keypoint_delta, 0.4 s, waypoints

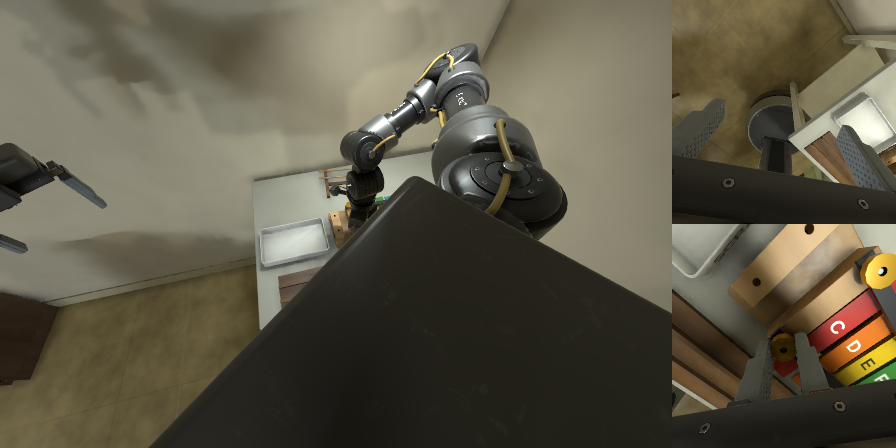R 70 612 380, 0 100 0, 26 0 96, 23. L -473 320 209, 0 100 0, 66 0 75, 110. Base. Head -49 57. Camera 693, 0 84 54, 100 0 0

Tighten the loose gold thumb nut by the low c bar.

R500499500477500527523501473 L500500500 E501500
